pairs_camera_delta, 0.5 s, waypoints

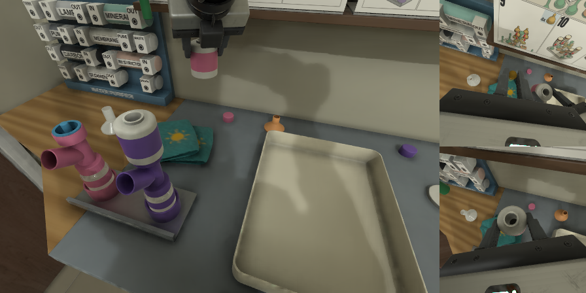R -31 -189 397, -14 10 99, 98 -13 15, 52. L -143 -289 364, 16 10 98, 97 17 -17, 16. Base. Head 15 43. Camera 394, 0 -73 -68

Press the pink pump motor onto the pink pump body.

R: position x=-3 y=+0 z=-2 rotation rx=+0.1 ry=+0.0 rz=+0.0 grip=-10 | L: position x=-3 y=+1 z=-2 rotation rx=+0.1 ry=+0.1 rz=-0.1 grip=-16 | base forward=-49 left=-5 turn_left=+11.7
